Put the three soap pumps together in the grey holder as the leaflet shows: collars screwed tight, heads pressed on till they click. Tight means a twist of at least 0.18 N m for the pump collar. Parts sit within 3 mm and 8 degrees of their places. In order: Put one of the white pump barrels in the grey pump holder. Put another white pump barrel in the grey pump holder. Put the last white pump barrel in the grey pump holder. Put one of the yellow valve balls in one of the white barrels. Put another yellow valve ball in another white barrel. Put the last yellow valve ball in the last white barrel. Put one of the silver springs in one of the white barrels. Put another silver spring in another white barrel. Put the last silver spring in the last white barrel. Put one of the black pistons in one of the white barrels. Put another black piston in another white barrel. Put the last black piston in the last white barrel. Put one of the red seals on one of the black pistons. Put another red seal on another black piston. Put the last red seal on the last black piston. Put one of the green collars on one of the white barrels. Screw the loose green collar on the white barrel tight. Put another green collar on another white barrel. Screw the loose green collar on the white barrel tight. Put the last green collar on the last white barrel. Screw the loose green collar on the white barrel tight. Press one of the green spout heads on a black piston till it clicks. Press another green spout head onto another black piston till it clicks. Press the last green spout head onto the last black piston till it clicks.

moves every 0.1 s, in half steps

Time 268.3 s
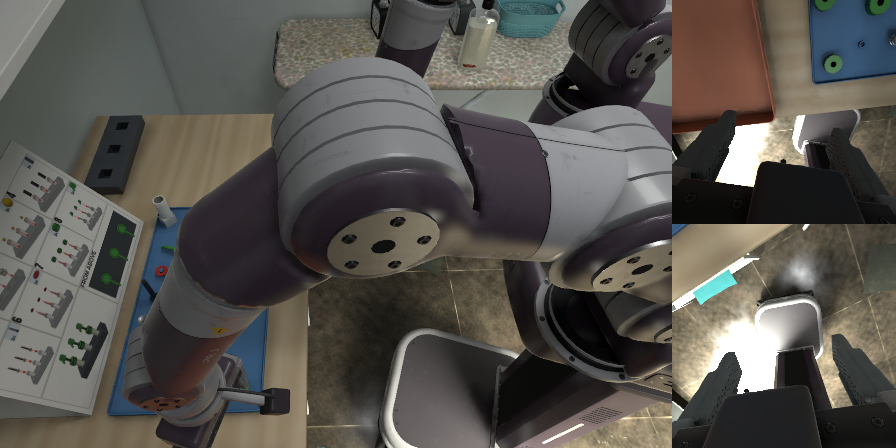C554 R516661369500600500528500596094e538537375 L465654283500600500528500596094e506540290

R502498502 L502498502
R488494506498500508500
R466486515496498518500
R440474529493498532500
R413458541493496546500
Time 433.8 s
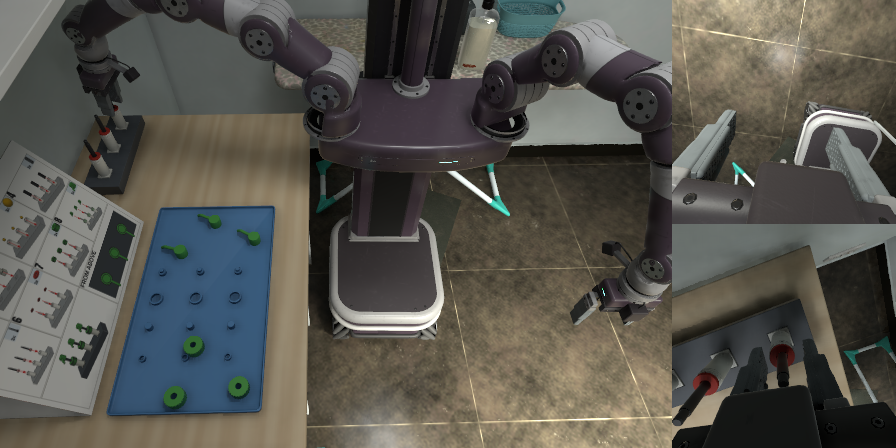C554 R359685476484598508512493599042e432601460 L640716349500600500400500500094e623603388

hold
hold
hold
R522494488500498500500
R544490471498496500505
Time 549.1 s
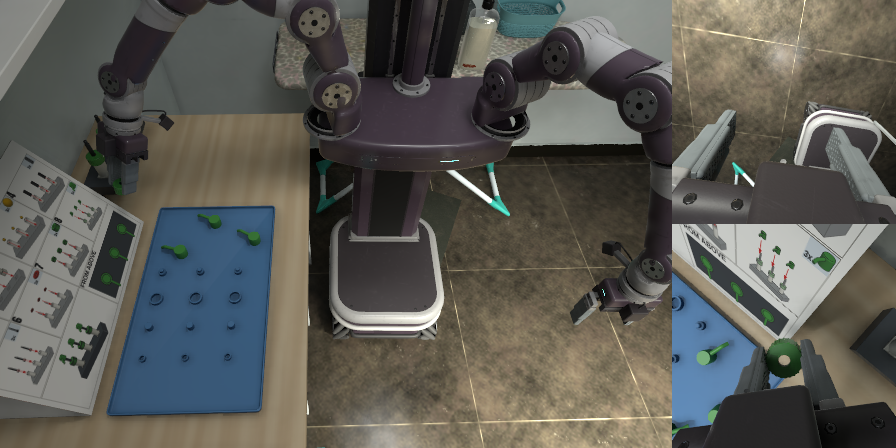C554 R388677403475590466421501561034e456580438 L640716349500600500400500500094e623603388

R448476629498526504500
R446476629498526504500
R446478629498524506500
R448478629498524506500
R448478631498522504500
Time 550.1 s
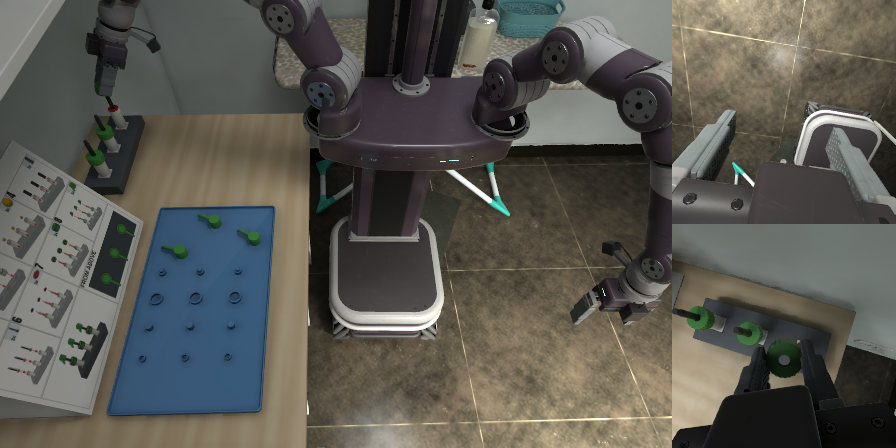C554 R361666472456586475452501588034e447588466 L640716349500600500400500500094e623603388

R491498532
hold
hold
R502500502
hold
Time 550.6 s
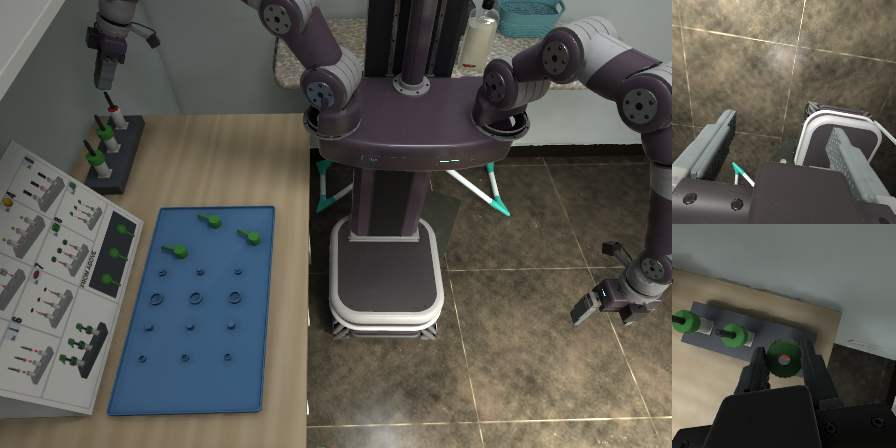C554 R359666476455586476453500588034e446589468 L640716349500600500400500500094e623603388

hold
R500500500
hold
hold
hold
R502514502
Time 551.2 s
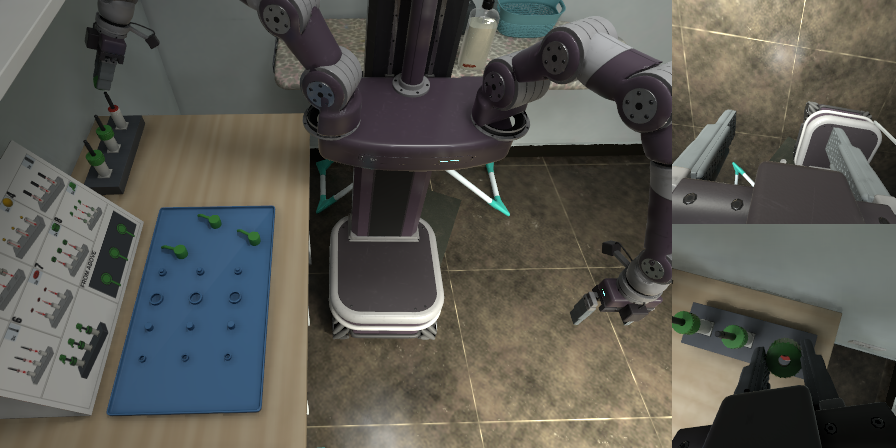C554 R359666476455586476453500588034e446589468 L640716349500600500400500500094e623603388

R502526500
R502528500
R504522500
R504516502
R502512502
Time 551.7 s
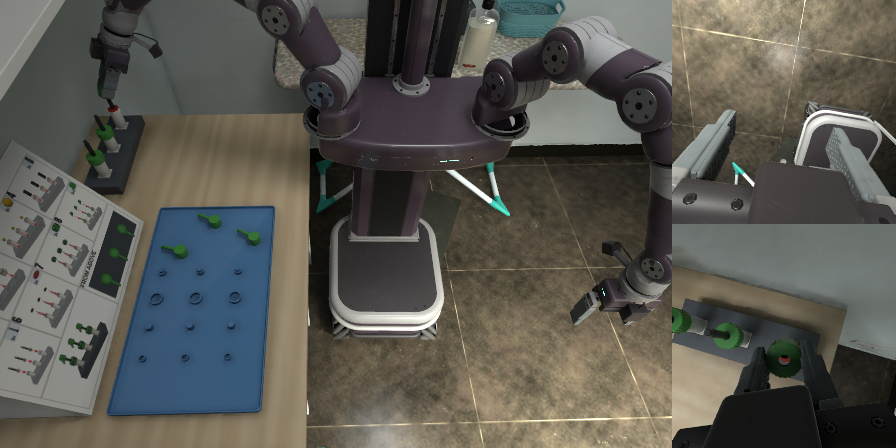C554 R359672475455586476453500588034e444592468 L640716349500600500400500500094e623603388

R500508502
R498504500
R498504500
R500504500
R502504500
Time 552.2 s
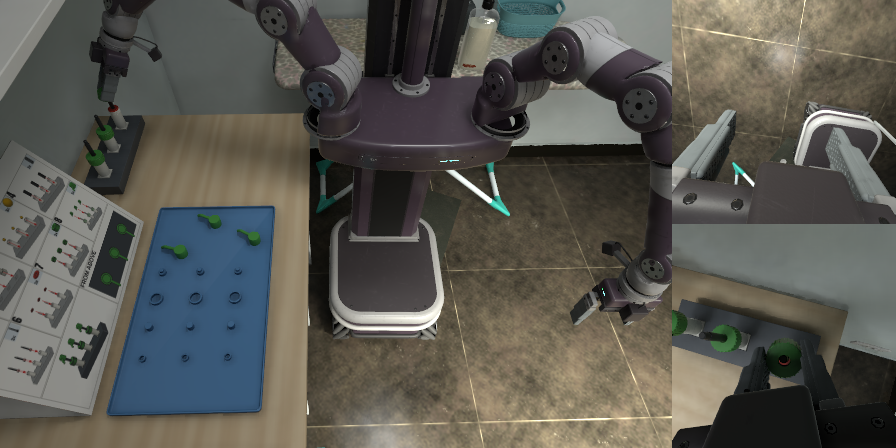C554 R358674475455586476453500588034e443593468 L640716349500600500400500500094e623603388

R504504502
R506506504
R508506506
R506508504500500498500
R504508502502500494500
